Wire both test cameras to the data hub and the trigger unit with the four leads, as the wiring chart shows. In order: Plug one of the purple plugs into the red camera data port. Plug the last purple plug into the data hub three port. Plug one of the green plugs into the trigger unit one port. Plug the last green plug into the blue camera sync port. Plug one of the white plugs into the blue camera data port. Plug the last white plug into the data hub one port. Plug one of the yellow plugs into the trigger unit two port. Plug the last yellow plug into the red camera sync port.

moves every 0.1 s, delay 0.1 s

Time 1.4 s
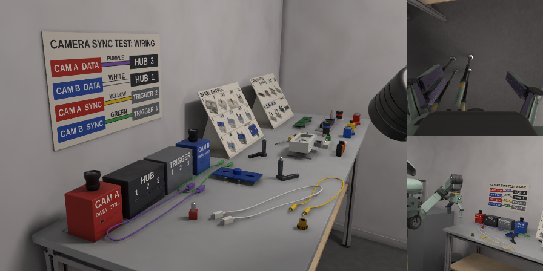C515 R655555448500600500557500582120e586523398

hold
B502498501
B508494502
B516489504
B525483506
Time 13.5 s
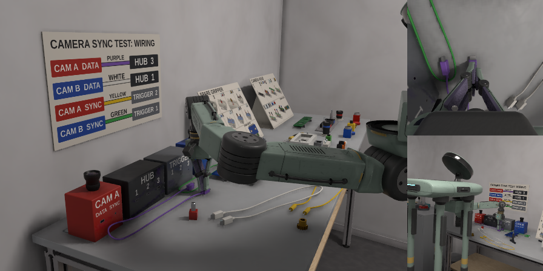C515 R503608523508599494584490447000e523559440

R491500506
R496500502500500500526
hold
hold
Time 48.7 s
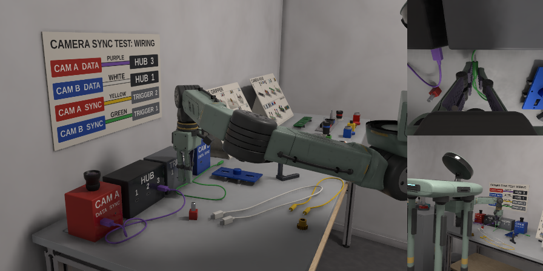C515 R489601520498600501546500589011e527547436

hold
hold
hold
R499500501
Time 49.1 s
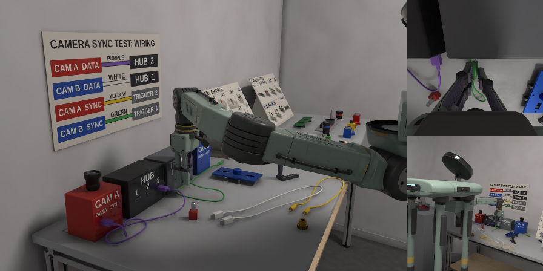C515 R488601520497600502546500589011e526548436

R498500502
R497500503
R496500503
R495500503
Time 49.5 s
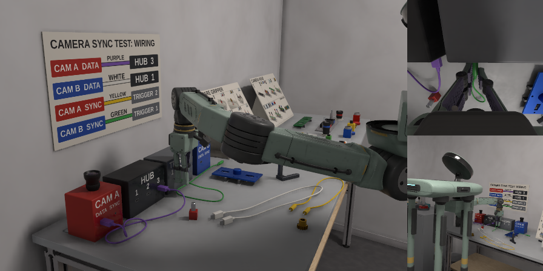C515 R487601521497600502546500589011e526548438

R495500503
R495500503
R494499503
R494499503
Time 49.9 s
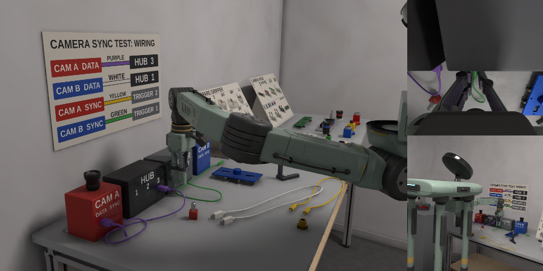C515 R485602522498600501546500589011e526549440

R494499503
R493500504
R492500504
hold
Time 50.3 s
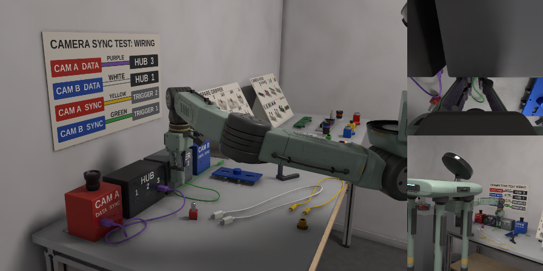C515 R484602523498600501546500589011e525549442

hold
R498500500501500502517
R500500499
R501500499
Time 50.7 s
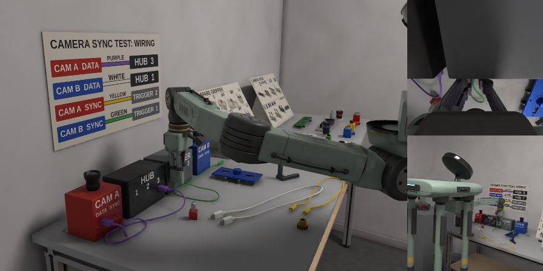C515 R483602523497600501546500589014e525549441

R502498499
R503490499500500500500e503492498
R505481500500501500500e504487500
R511472506500505500500e504486504
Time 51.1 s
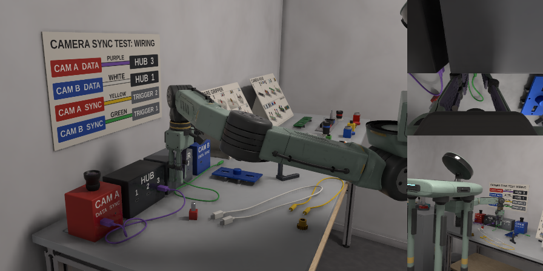C515 R485598522497600502546500589028e526546441

R518467516500511499500e503486512
R527475533499523499500e501490526
R533487547499534500500e499497537
R536496555499539499500e499504544
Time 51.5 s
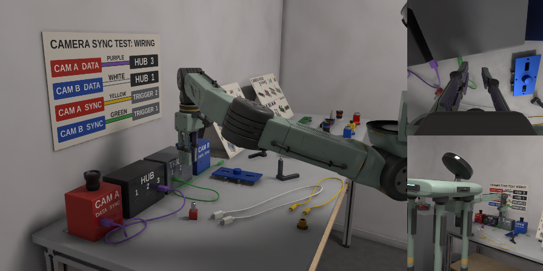C515 R495587535498600502572500570028e527542450

R537499558499540499500e501505550
R536501558499540500500e505504551
R536501558500540500500e508506553
R534500559500540500500e513506557
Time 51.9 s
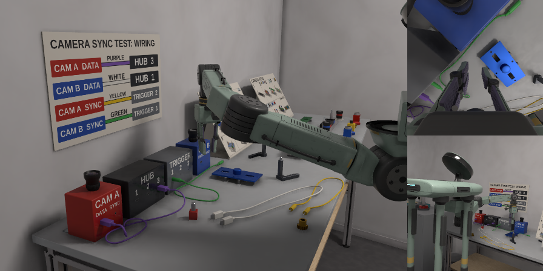C515 R510587560500600501598500517028e528544473

R529500560500540500500e519505560
R519502562500540500500e527505565
R507507558500535501500
R501519544500524501500
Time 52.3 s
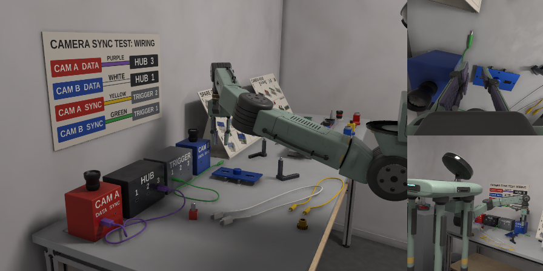C515 R519588586501600499592499461028e539547501

R499530526500511501500
R497529511
R497522504
R498511500
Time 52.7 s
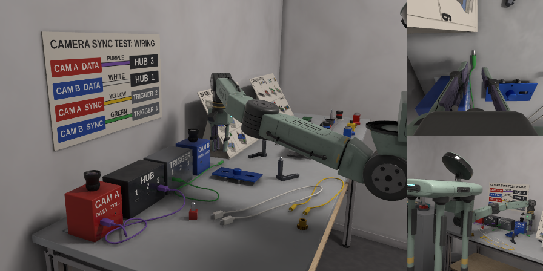C515 R518599593500600499588499452028e542554508

R499503499
hold
hold
R499506500501496500500
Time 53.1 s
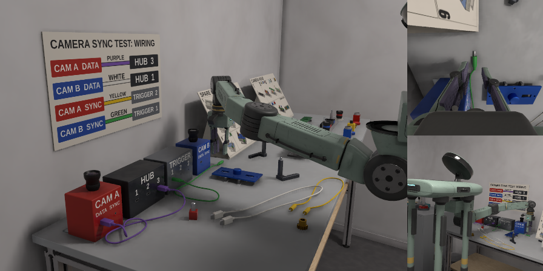C515 R518600593500600499588500453028e542554507

R500512500500492500500
R500518500500491500500e497504498
R500521500500491500500e496507497
R499519499e496507497
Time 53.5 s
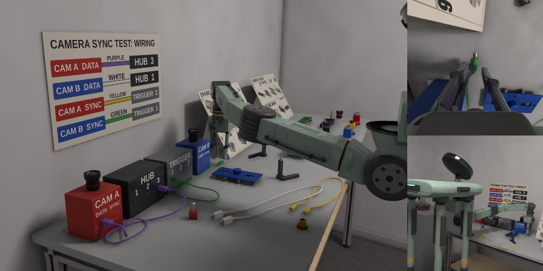C515 R518607593500600500593500464028e540556506

R500516500e497508498
R500508500
hold
hold
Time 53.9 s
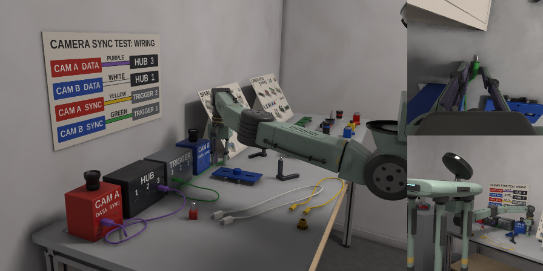C515 R518611593500600500594500465028e539559506

R500500500500500500472
hold
hold
hold
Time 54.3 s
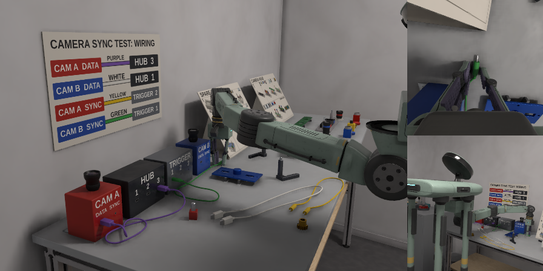C515 R518611593500600500594500465014e539559506

hold
hold
hold
hold
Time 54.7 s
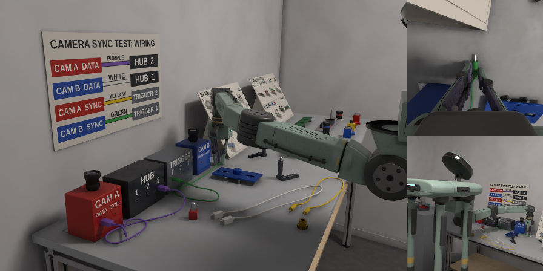C515 R518611593500600500594500465011e539559506

hold
hold
R500492500500497500500
R500483500500493500500
R502477498501483500500
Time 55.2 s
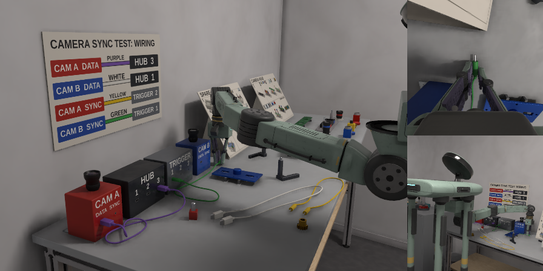C515 R518608593500600500595500470011e540557506

R505477495501472500500
R510476490501462500500e494485487
R514479485501457499500e491483481
R514487478501454499500e487485473
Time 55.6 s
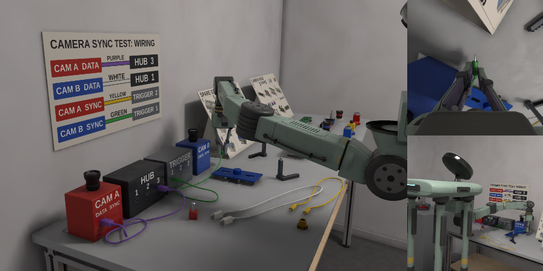C515 R522598589499600501598501520011e537551500

R510496472501454499500
R501500469500455500500
R493501469500456500500e487495469
R487505475500465500500e491495475
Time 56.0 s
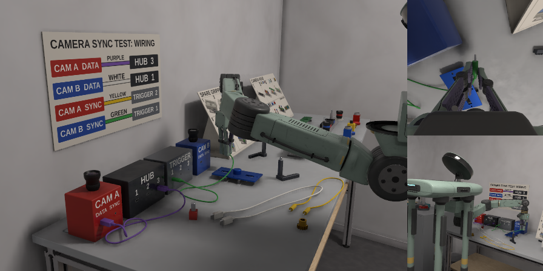C515 R523597577497600502565500576011e531548486

R484509482500476500500
R484511494500488499500
R485510503
R491506505
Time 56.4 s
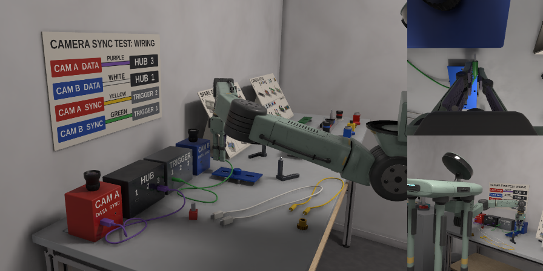C515 R517601573498600501546500589011e530549483

R497502502500500501500
hold
hold
hold
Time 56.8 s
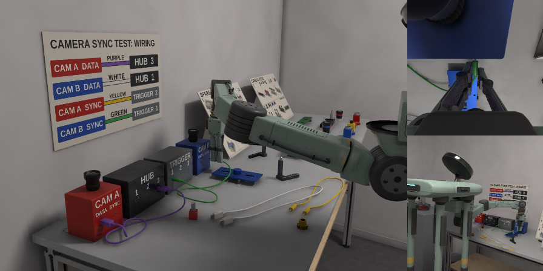C515 R516602573497600501546500589011e530549483

R499500501
R497500502501499500500
R496500502
R496500502
R496500503
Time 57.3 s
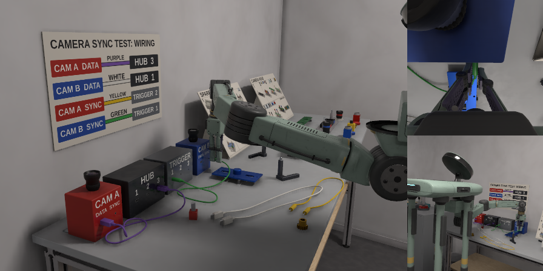C515 R514601574497600502545499589011e530550484

R495500503500500501500
R494500503
R494499503
R493499503
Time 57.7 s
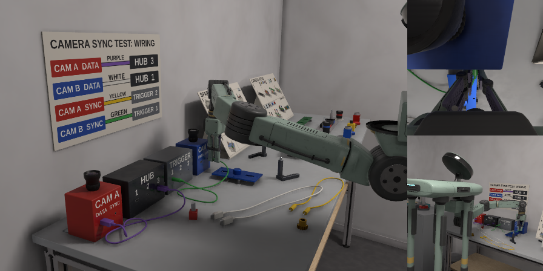C515 R513602575497600502545500589011e530550486

R493499503
R492499503
R493500503
hold
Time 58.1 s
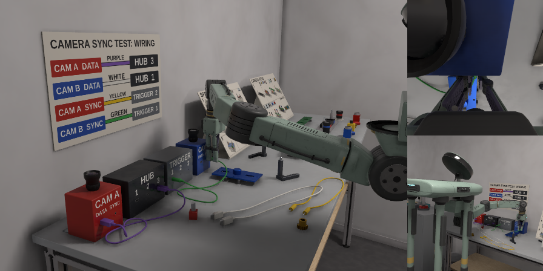C515 R511602576498600501545500589011e531551487

hold
R498499501500500501517
R499499500
R500500499
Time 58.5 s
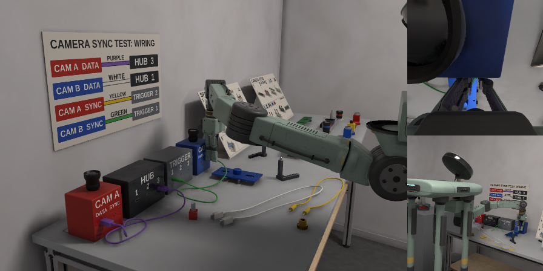C515 R511602576497600501545500589015e531551487

R501498499
R502490499e502491497
R504480497
R505470490500497500500
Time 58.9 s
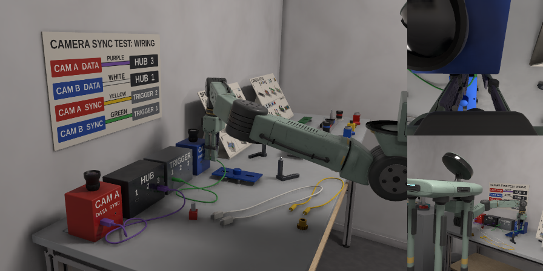C515 R512597575497600502545500589028e531548486

R506465480500493500500
R504470461500486499500e494480463
R503480445500480499500e491482445
R501491435500476498500e491487436
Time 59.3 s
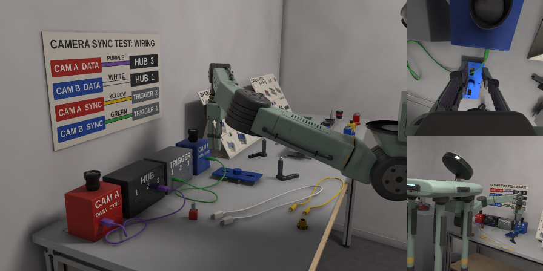C515 R514585560496600501528500596028e529540471

R501497431499476498500e495490433
R500500430499476498500e500493433
R500501430499475498500e506493433
R500501430499475498500e511495434
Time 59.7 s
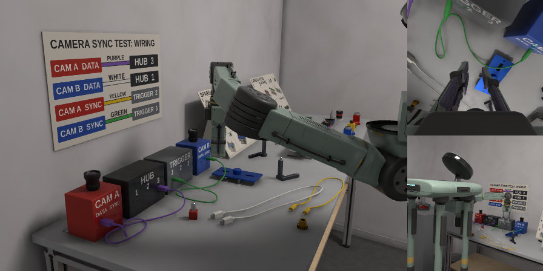C515 R515585532497600501493499600028e530536443

R500500431499476498500e510508436
R500500430500476498500e514513436
R500502431500476498500e521509438
R500507434499477498500e526506443
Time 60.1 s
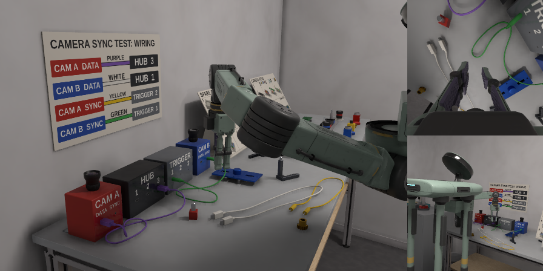C515 R515585502499600501459499591028e537539415

R500514441499479498500e527508449
R500525457499487498500e520512462
R500533474499495499500
R500531490
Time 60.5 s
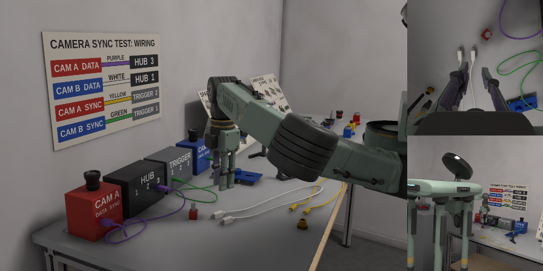C515 R515594483500600500441500581028e545544399

R500523497
R500511499
R500503500
hold
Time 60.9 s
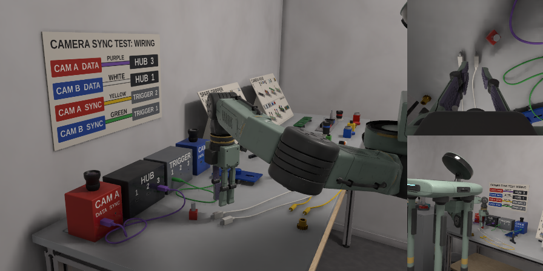C515 R515600483500600500441500581028e545547398

hold
R500507499500500500484
R501514498
R501516498
R500512498
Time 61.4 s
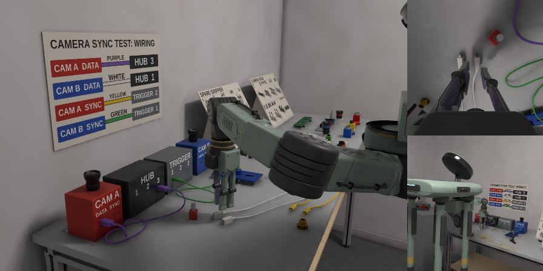C515 R516605482500600500441500581017e545549397

R500507499
hold
hold
R500500500500500500497
hold
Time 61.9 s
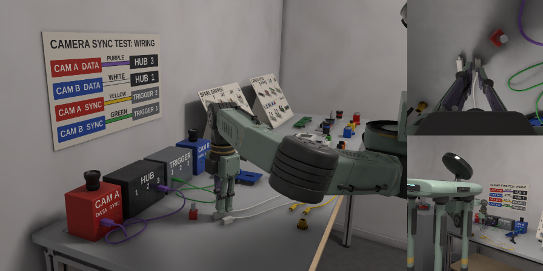C515 R516606482500600500441500581012e545550397

R500501500
R500503500
R500506500
R498504503502500501500
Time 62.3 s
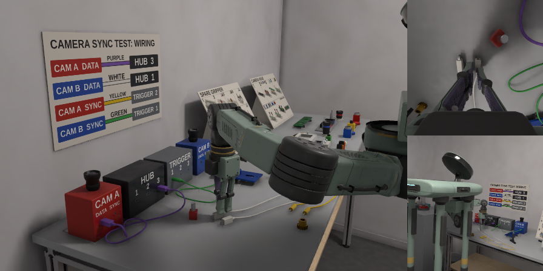C515 R516608482500600500441500581008e545551396

R496501506503500502500
R495502507504500502500e501501499
R495503508504500503500
R495504507504500503500
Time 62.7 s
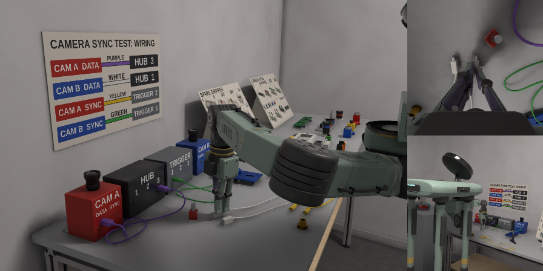C515 R514608484497600505441494581007e545552396

R495505507504500502500
R496502505
R497500504501500501492
hold
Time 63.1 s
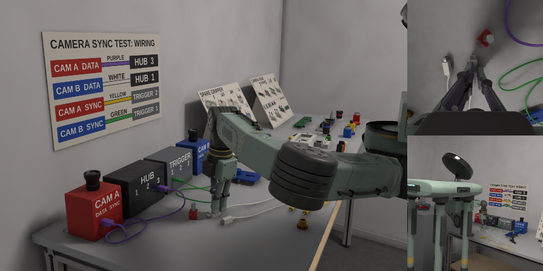C515 R512608487494599508442490581008e545553396

hold
R503500496
R506501492500500500514
R506500492499500499500
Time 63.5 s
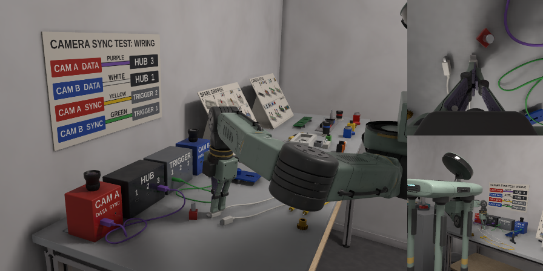C515 R513609485494599509442489581000e546553395

R504499494497500498526
R503499495497500497500
R503500496497500498500
hold
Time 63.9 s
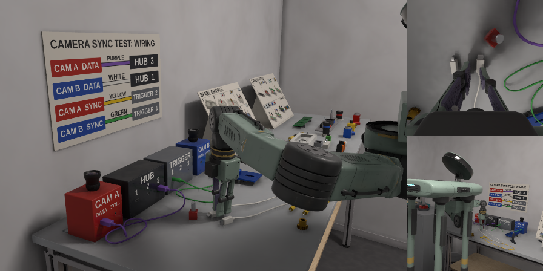C515 R515608483497600505441494581026e546553395

hold
hold
R499499501502500501500
R497499504504500503500
R495501506504500502500
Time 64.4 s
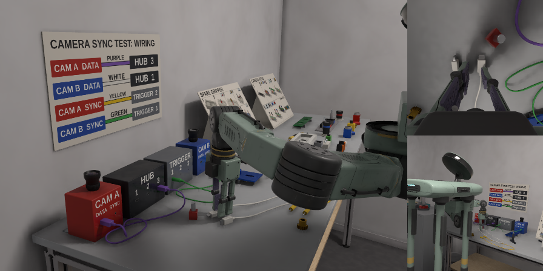C515 R514608483496600506441492581026e546553394

R495503508501500500500
R496506506495500497500
R498508502492500495490
R500506500494500496500
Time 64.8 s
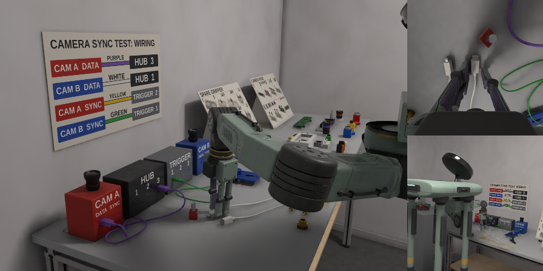C515 R513610486497600504441495581026e542553399

R501503499
hold
hold
hold
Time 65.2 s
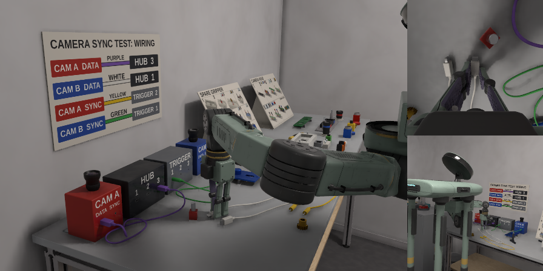C515 R513611486500600500441500581017e542553400

hold
hold
R500500500500500500491
R500500500500500500491
R500500500500500500491
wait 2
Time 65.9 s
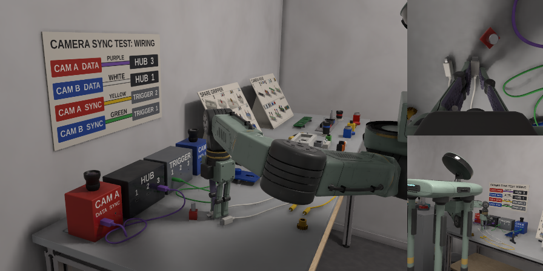C515 R513611486500600500441500581016e542553400

hold
R500495500
R500487500e502490501
R500475503500502500500
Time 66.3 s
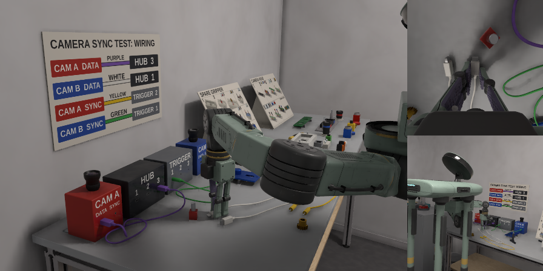C515 R513610486500600500441500581016e542551400

R500465508500507500500
R500459517499513500500
R501456527499519500500
R502463540500523500500e484483538
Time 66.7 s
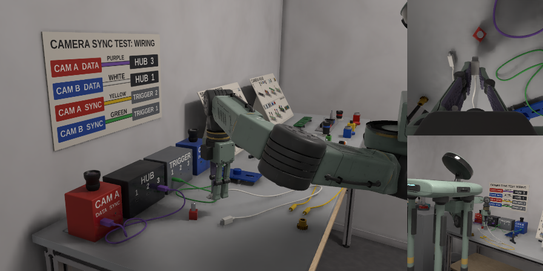C515 R513594491500600500453500588016e539544407

R503475553500526500500e480487549
R503488560500526500500e478494556
R503496562500525501500
R502498563501525501500
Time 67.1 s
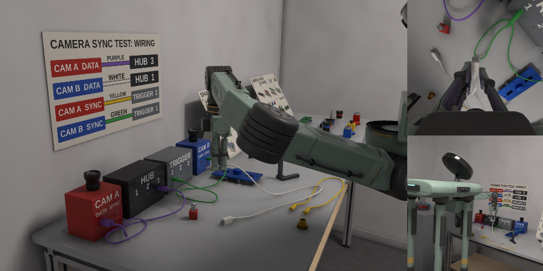C515 R514585514500600499489501599016e530541430

R502500562501525501500
R503502563501525501500e493504560
R502503564501525501500e498503560
R501508560501522501500e501507557
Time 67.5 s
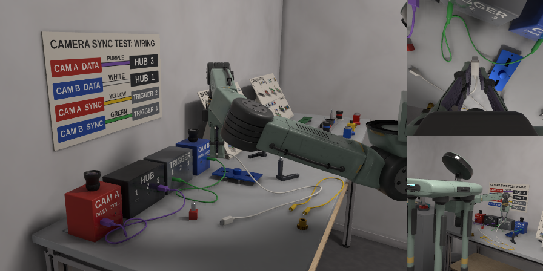C515 R514585540500600499525501597016e526543456

R499518556501517501500e503512552
R496528542501510502500e502516538
R492535524e499518518
R490532510e497516505
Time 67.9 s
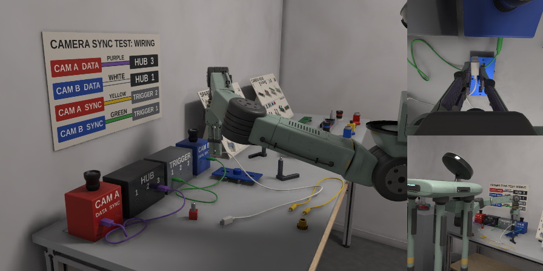C515 R514593561499600500546501589016e527549474

R488522505501500500500e498511502
R491512504
R495505502
hold
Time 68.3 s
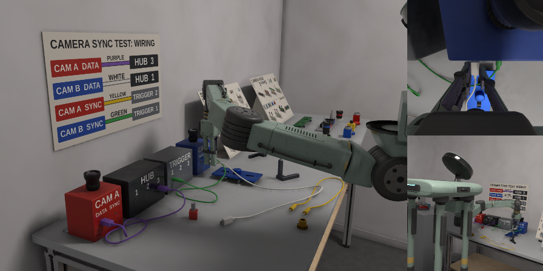C515 R510601563499600500546500589016e526552475

hold
hold
R499500500
R497501501501499501500
R495501502
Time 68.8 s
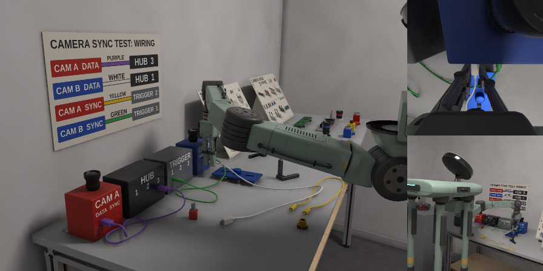C515 R509601563499600501546500589016e526552475

R495500502
R495500503
R495500503
R494500503
